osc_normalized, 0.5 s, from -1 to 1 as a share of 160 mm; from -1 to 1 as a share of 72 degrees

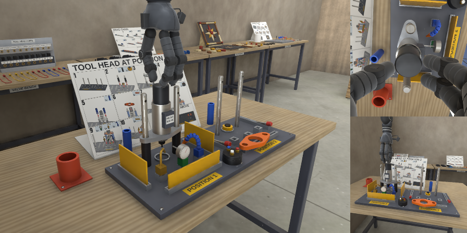R 789 -29 1058, 0 0 -100, -98 -18 0, 38, tips 0 -31 176, 15 30 178, -15 29 178. Base. Camera 180 291 1213, 80 -48 -36, -51 -86 0

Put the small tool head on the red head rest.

[0.006, 0.004, -0.240, 0.000, 0.000, -0.003, 0.30, 0.000, -0.016, 0.000, 0.000, 0.016, 0.000, 0.000, 0.019, 0.000, 0.000, 0.000, 0.000]
